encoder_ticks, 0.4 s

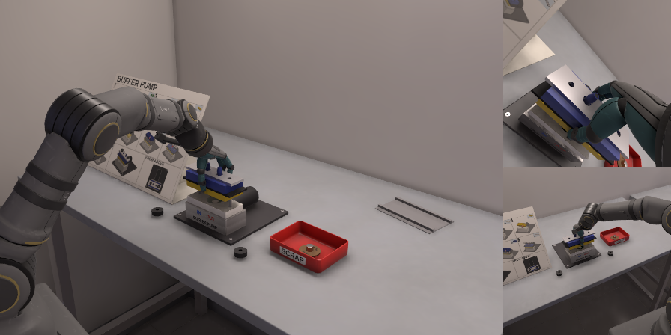R joints 21 31 49 91 -49 38 42, 577 149 959, 0 0 -100, 99 12 0, 52, tips 14 7 104, 17 71 105, 3 72 105. Torso joints 489. Base. Camera -79 -747 1459, 60 70 -38, 76 -65 0
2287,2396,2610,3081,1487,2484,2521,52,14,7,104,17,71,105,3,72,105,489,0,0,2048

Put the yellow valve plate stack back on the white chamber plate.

2278,2401,2596,3094,1472,2466,2538,37,17,41,96,17,48,101,4,60,103,489,0,0,2048
